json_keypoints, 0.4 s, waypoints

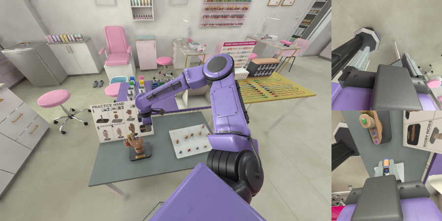R 485 -250 246, 0 -1 -100, 87 -49 0, 17. L 299 439 370, 0 0 -100, 99 12 0, 94. Head -42 45. Camera 111 -54 801, 53 -47 -71, -67 -74 0
{"right": {"points": [485.1, -248.8, 366.2, 468.7, -241.2, 246.1, 500.9, -259.3, 246.3]}, "left": {"points": [299.0, 439.6, 489.6, 355.2, 446.3, 369.4, 242.0, 432.7, 369.8]}, "head": [-0.733, 0.785]}

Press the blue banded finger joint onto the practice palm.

{"right": {"points": [499.7, -186.3, 383.8, 490.8, -182.2, 263.8, 508.2, -192.0, 263.8]}, "left": {"points": [298.9, 439.5, 489.7, 355.1, 446.0, 369.5, 241.9, 432.5, 369.9]}}
